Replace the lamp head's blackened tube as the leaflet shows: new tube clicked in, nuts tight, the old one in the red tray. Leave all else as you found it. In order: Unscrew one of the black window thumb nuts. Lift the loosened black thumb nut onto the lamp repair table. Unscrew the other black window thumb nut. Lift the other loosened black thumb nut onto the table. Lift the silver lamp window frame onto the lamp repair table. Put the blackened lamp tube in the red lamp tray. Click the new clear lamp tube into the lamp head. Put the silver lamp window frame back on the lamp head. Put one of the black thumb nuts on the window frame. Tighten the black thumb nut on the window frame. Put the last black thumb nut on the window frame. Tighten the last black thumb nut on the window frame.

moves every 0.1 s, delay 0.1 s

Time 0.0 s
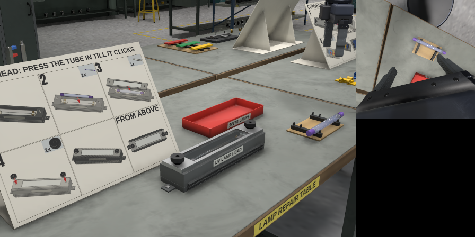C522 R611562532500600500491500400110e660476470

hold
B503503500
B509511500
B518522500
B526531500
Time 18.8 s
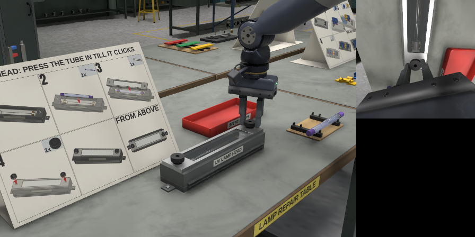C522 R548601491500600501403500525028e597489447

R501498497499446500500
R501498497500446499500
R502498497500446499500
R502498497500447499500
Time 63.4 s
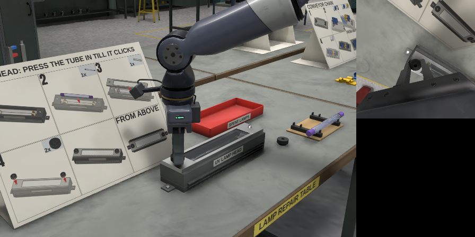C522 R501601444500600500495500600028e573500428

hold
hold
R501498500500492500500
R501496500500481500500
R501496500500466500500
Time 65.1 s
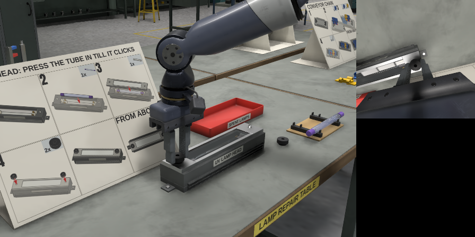C522 R501601445500600501441500419028e573500428

R503497499500447499500
R503497500500447499500
R503497500500447499500
R503498500500447499500
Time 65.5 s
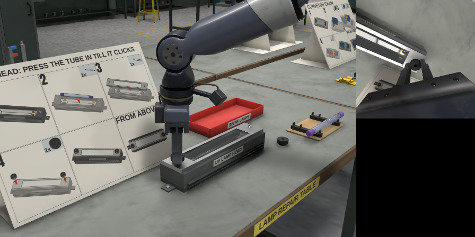C522 R501600444499600500516500401028e573500428

R503498500500446499500
R503498500500446499500
R503498500500447499500
R503498501500447499500
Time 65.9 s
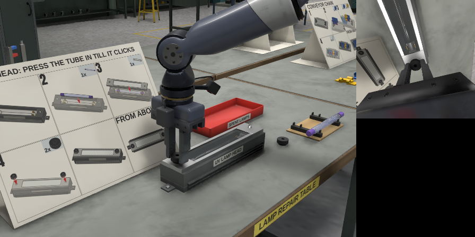C522 R501600444500600500582500443028e573500428

R502498501500447500500
R502498501500447500500
R502498501501447500500
R502498501501446500500
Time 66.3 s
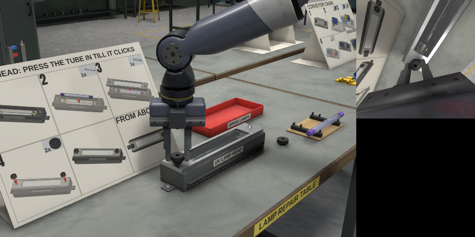C522 R501600444500600500598500519028e573500428

R502498501500446500500
R501498501500447500500
R501498501500451500500
R501498501500469500500
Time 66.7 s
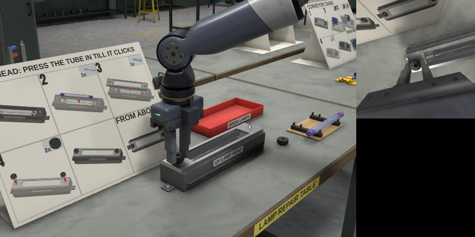C522 R501600444500600500557500582028e573500428

R501498501500488500500
hold
hold
R501498501500500500515
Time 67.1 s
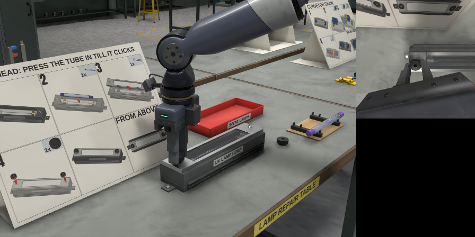C522 R501600444500600500548500588028e573500428

R501498501500500500511
hold
hold
R501500500500502500500
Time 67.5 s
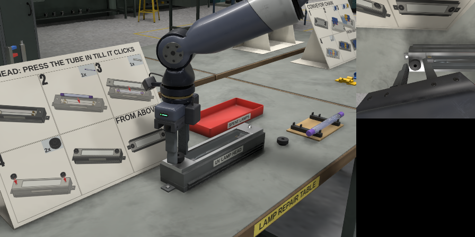C522 R501600445500600500548500588039e573500428

R501501500500509500500
R501501500500518500500
R501500500500533500500
R502499500500545500500
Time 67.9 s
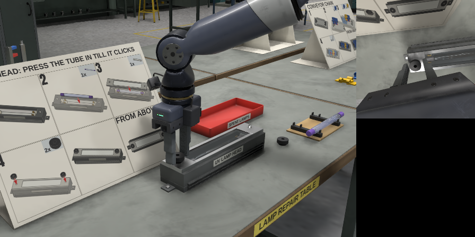C522 R501600445500600500570500571039e573500428

R501499500500552500500
R501499500500553500500
R501499500500553500500
R501499500500554500500
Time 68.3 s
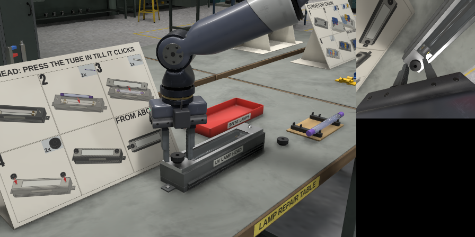C522 R501600445500600500600500501039e573500428

R501499500500553500500
R501500500500553500500
R501500500500553500500
R501500500500554500500
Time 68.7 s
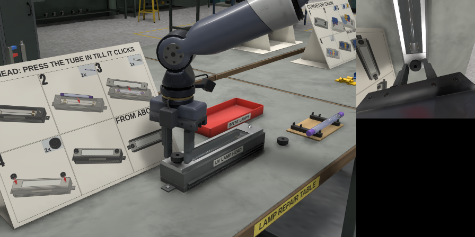C522 R501601445500600500570500429039e573500428

R501499500500553500500
R501499500500552500500
R501499500500553500500
R501499500500554500500
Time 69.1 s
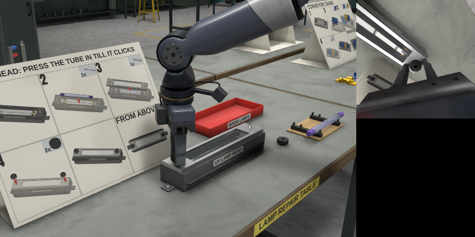C522 R501601445500600500499500400039e573500428

R501499500500554500500
R501499501500553500500
R501500501500554500500
R501500500500553500500
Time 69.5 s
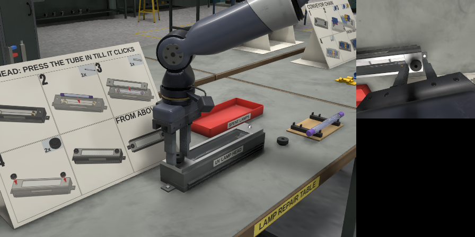C522 R501601445500600500427500432039e573500428

R501499500500553500500
R501499500500553500500
R501499500500552501500
R501499500500554501500
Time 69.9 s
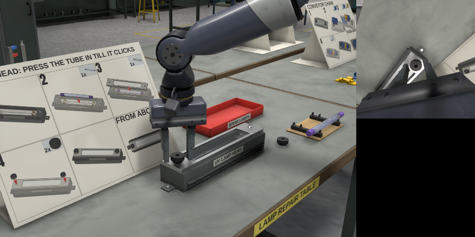C522 R501601445500600500400500503039e573500428

R501499500500554500500
R501499500500553500500
R501499500500553500500
R501499500500553500500
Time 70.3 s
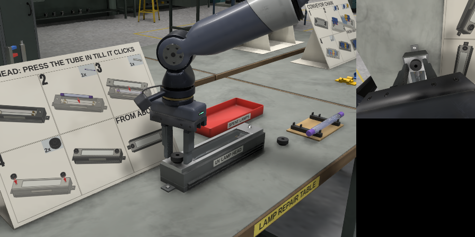C522 R501601444500600500433500574039e573500428

R501499500500554500500
R501499500500550500500
R501499500500531500500
R501499500500511500500
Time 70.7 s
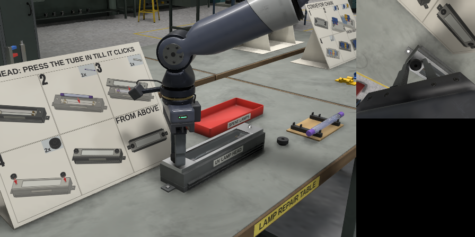C522 R501600444500600500493500600039e573500428

hold
R501499500500500500461
hold
hold
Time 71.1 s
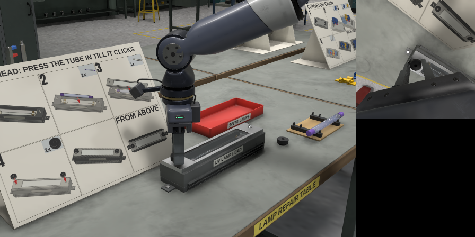C522 R501600444500600500495500600029e573500428

hold
hold
hold
R501498500500492500500
R501497500500481500500
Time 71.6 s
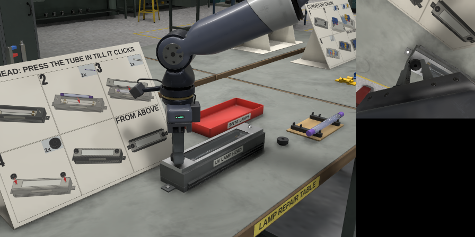C522 R501600444500600500490500600028e573500428

R501497500500466500500
R501497500500454500500
R501497500500448501500
R501497500500447500500
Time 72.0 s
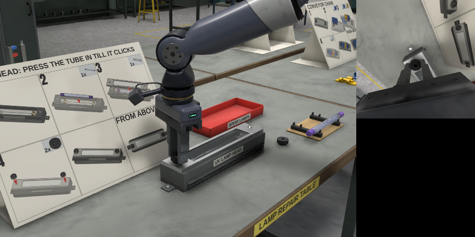C522 R501600445500600500434500575028e573500428

R501497500500447500500
R501497500500447500500
R501497500500446500500
R502497500500446500500
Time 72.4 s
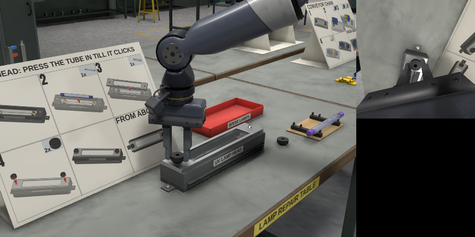C522 R501600445500600500400500506028e573500428

R502497499500446500500
R502497499500447500500
R502497499499447500500
R503497499499447499500
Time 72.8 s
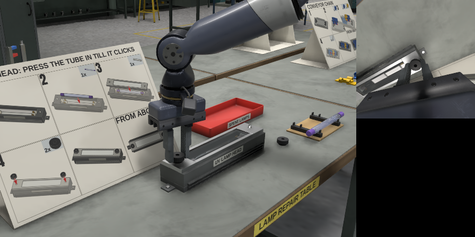C522 R501600445500600500426500433028e573500428

R503497500500447499500
R503497500500447499500
R503497500500446499500
R503497500500447499500
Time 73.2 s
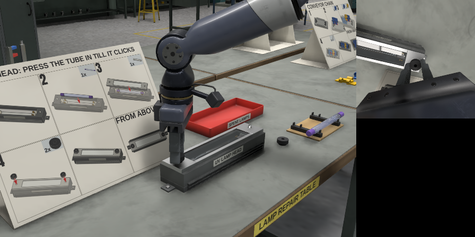C522 R501600445500600500497500400028e573500428

R503498500500447499500
R503498500500446499500
R503498501500447499500
R503498501500448500500
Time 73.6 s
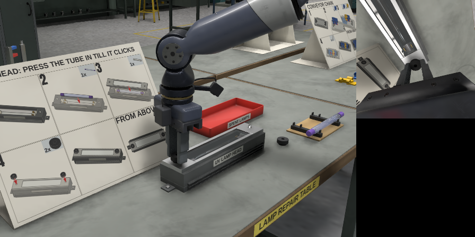C522 R501600444500600500569500428028e573500428

R503498501500447500500
R503498501501446500500
R503498501501447500500
R502498501500447500500
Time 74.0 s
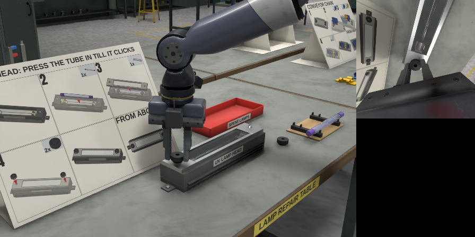C522 R501600444500600500600500499028e573499428

R502498501500447500500
R502498502500447500500
R502498502500446500500
R502498501501450500500
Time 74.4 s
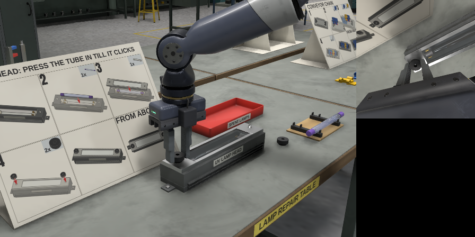C522 R501600444500600499571500571028e573500428

R501498501501468500500
R501498501500488500500
hold
hold
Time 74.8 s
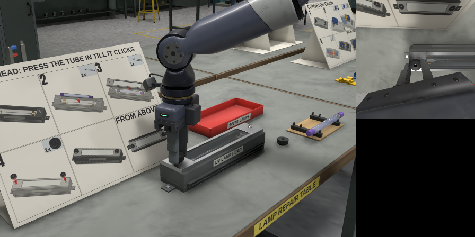C522 R501600444500600500548500588028e573500428

R501498501500500500514
R501498501500500500511
hold
hold
R501500500500502500500
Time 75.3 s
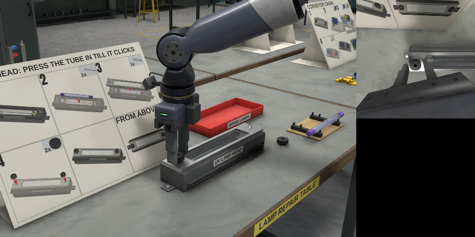C522 R501600445500600500548500588039e573500428

R501500500500508500500
R501501500500517500500
R502501500500533500500
R502500499500546500500
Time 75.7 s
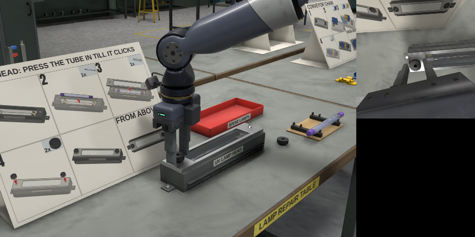C522 R501600445500600500564500577039e573500428

R501499500500552500500
R500499500500553500500
R500499500500554500500
R501499500500554500500
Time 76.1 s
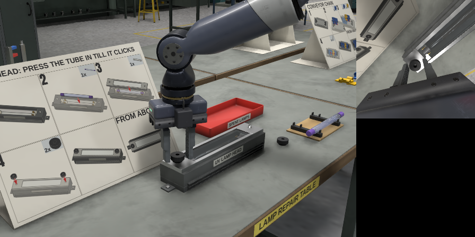C522 R501600444500600500599500511039e573500428

R501499500500553500500
R501499501500553500500
R501499501500553500500
R501499500500553500500
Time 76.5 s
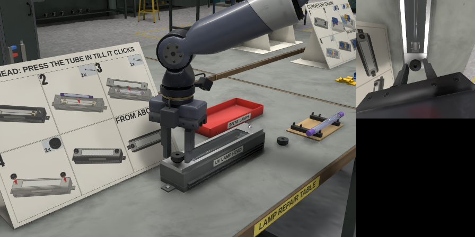C522 R501600445500600500577500436039e573500428

R501500500500553500500
R501500500500553500500
R501499500500553500500
R501499500500553500500
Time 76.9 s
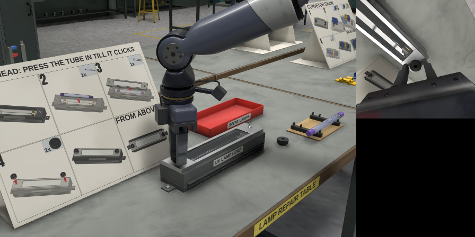C522 R501600445500600500508500400039e573500428

R501499500500553500500
R501499501500554500500
R501499500500554500500
R501499500500553500500
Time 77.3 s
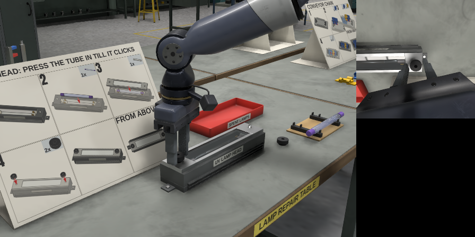C522 R501600445500600500434500425039e573500428

R501499500500553500500
R501499500500553500500
R502500500500553501500
R502500500500553501500
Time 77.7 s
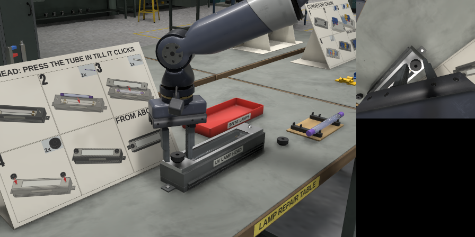C522 R501600444500600500400500494039e573500428

R501499500500553500500
R500499501500554500500
R501500500500553500500
R501500500500553500500
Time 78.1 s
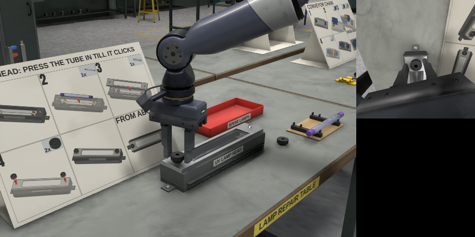C522 R501600445500600500426500567039e573500428

R501499500500553500500
R501499500500550500500
R501499500500532500500
hold
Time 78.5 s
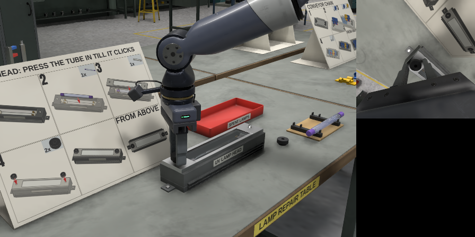C522 R501600444500600500490500600039e573500428

R501499500500502500500
R501499500500500500461
hold
hold
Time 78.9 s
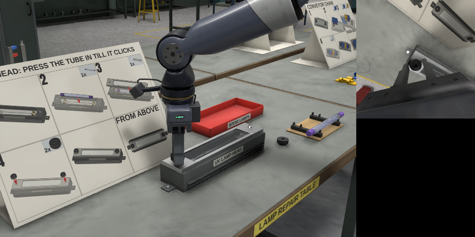C522 R501600444500600500495500600030e573500428

hold
hold
hold
R501498500500492500500
R501497500500482500500
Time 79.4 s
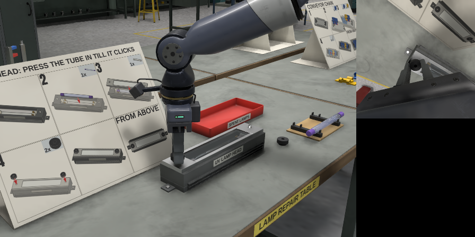C522 R501600444500600500490500600028e573500428

R501496500500467501500
R501496500500454501500
R501496500500448500500
R501496500500447500500
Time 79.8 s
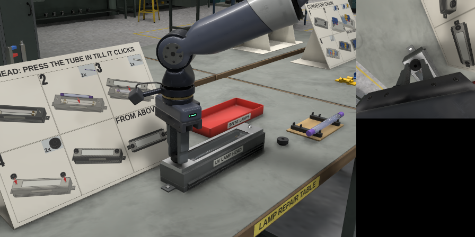C522 R501600445500600500434500575028e573500428

R501496500500446500500
R502496499500446500500
R502496499500446500500
R502497499500447500500
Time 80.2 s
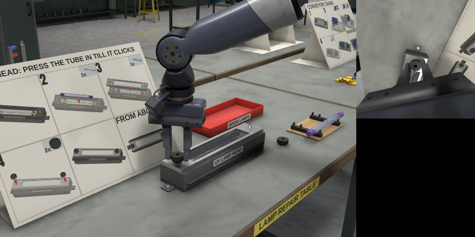C522 R501600445500600500400500505028e573500428

R502497500500447500500
R502497500500446500500
R503497500500447500500
R503497500500447500500
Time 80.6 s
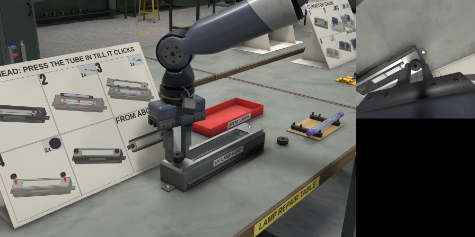C522 R501600445500600501426500432028e573499428

R503497500500447499500
R503497500500447499500
R503497500500447499500
R503497500500446499500
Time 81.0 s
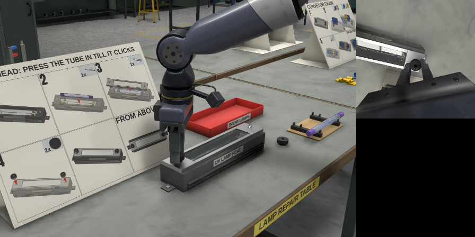C522 R501600445499600500497500400028e573499428

R503497501500447499500
R503497501500447499500
R503497501500447499500
R503497501501446499500
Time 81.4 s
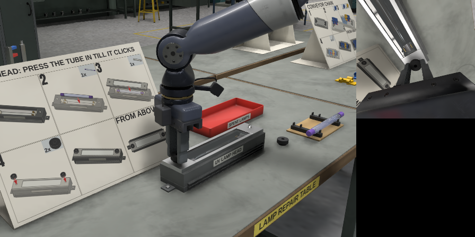C522 R501600444500600500569500428028e573500428

R503497501501447500500
R503497501500446500500
R503497501500447500500
R502497501500447500500
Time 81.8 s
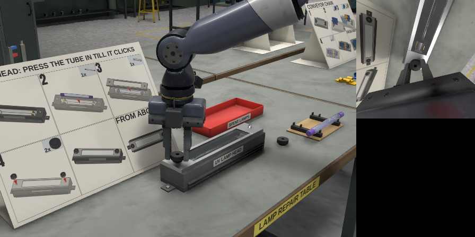C522 R501600444500600500600500500028e573499428

R502497501500447500500
R502497501501447500500
R502497501500447500500
R502497501500451500500
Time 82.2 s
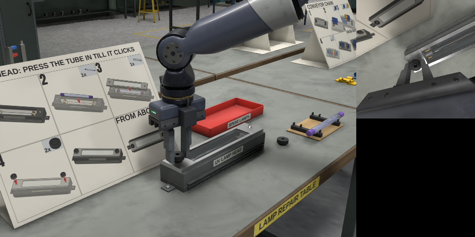C522 R501600444500600500570500571028e573500428

R502497501500469500500
R502497501500489500500
hold
hold
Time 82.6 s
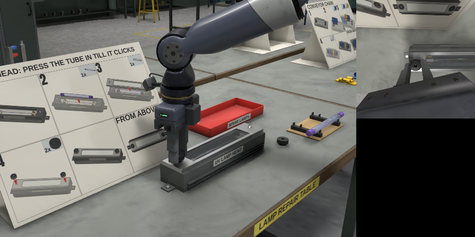C522 R501600444500600500548500588028e573499428

R501497501500500500514
R501497501500500500511
hold
hold
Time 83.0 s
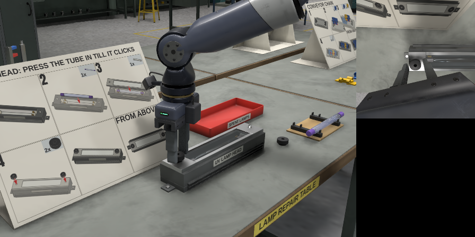C522 R501599444500600500548500588039e573499428

R501500500500502500500
R501500500500509500500
R501501500500518500500
R501501500500532500500
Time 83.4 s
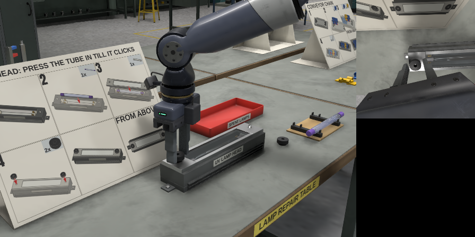C522 R501600444500600500559500581039e573500428

R501500500500546500500
R501499500500552500500
R501499500500553500500
R501499500500554500500
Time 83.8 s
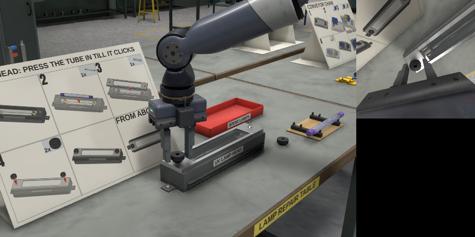C522 R501600444500600500598500521039e573500428

R501499500500554500500
R501499500500553500500
R502499500500553500500
R501499500500553500500
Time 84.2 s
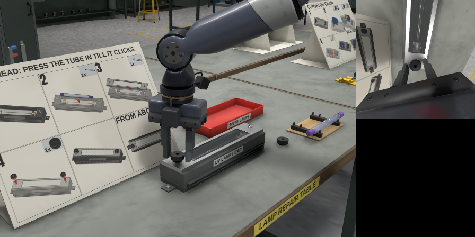C522 R501600444500600500583500444039e573499428

R501499500500553500500
R501499500500553500500
R501499500500553500500
R501499500500554500500
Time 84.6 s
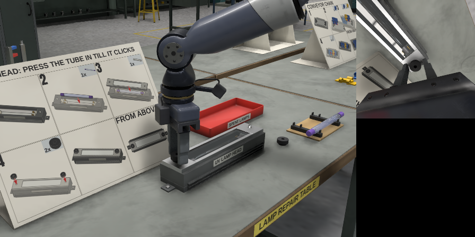C522 R501600444500600500518500402039e573499428

R501499501500554500500
R501499501500553500500
R501500500500553500500
R501500500500554500500
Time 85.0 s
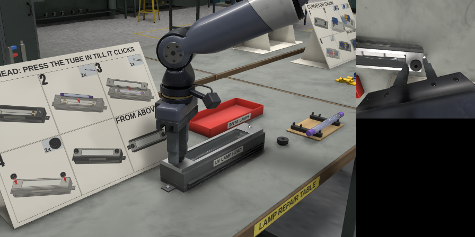C522 R501600444500600500442500418039e573500428

R501499500500553500500
R501499501500553500500
R501499500500553500500
R501499500500553501500
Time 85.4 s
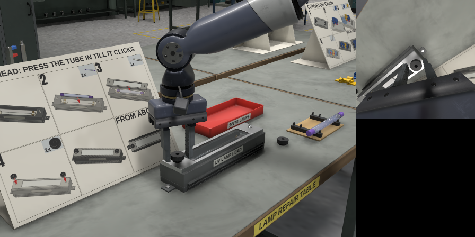C522 R501600445501600500401501484039e573500428

R501499500500553501500
R501499501500553500500
R501499501500554500500
R501499500500553500500
